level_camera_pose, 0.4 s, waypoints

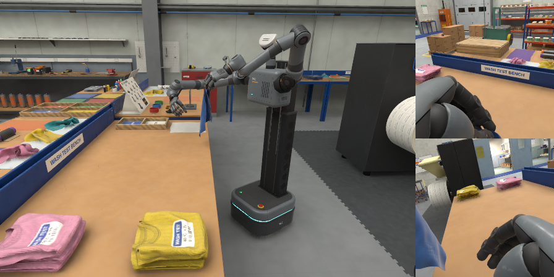R -166 434 1703, 66 64 -39, -44 -8 -89, 36, tips 17 21 123, 26 73 125, 6 73 125, -15 73 121. L 1 233 1527, -47 82 34, 69 10 71, 0, tips 16 -45 121, 24 -56 124, 6 -55 123, -13 -51 121. Base. Camera 606, 0 35 94, 100 -1 0
R459609676566564461456492411036t500500500i500500500m500500500r500500500 L500558632453582534569510571000t500500500i500500500m500500500r500500500 B500500500

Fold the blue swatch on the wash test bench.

Lt504476487i499518492m500507496
